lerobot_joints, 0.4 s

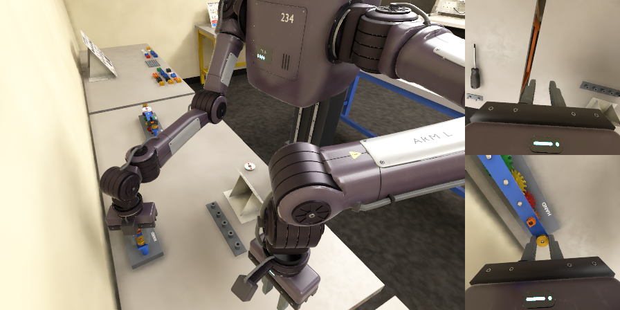R joints 30 -11 -19 56 -5 -88 149, 565 -20 85, -1 0 -100, -84 54 1, 24. L joints 87 69 -102 106 -76 -5 126, 430 344 211, 0 0 -100, 0 -100 0, 28. Torso joints 875. Base. Camera 630 475 699, -49 -63 -60, -79 61 0
{"right_j1.pos": 29.8, "right_j2.pos": -11.3, "right_j3.pos": -18.6, "right_j4.pos": 56.0, "right_j5.pos": -4.7, "right_j6.pos": -88.0, "right_j7.pos": 148.9, "right_grip.pos": 22, "left_j1.pos": 87.2, "left_j2.pos": 69.1, "left_j3.pos": -101.9, "left_j4.pos": 105.6, "left_j5.pos": -76.0, "left_j6.pos": -5.1, "left_j7.pos": 125.8, "left_grip.pos": 25, "t1.pos": 875.4, "forward.pos": 0.0, "left.pos": 0.0, "turn_left.pos": 0.0}

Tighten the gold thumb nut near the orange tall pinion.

{"right_j1.pos": 29.9, "right_j2.pos": -11.3, "right_j3.pos": -18.7, "right_j4.pos": 55.8, "right_j5.pos": -4.7, "right_j6.pos": -88.0, "right_j7.pos": 148.9, "right_grip.pos": 34, "left_j1.pos": 87.2, "left_j2.pos": 69.1, "left_j3.pos": -101.9, "left_j4.pos": 105.5, "left_j5.pos": -75.9, "left_j6.pos": -5.0, "left_j7.pos": 125.7, "left_grip.pos": 25, "t1.pos": 875.3, "forward.pos": -0.1, "left.pos": 0.0, "turn_left.pos": 0.0}
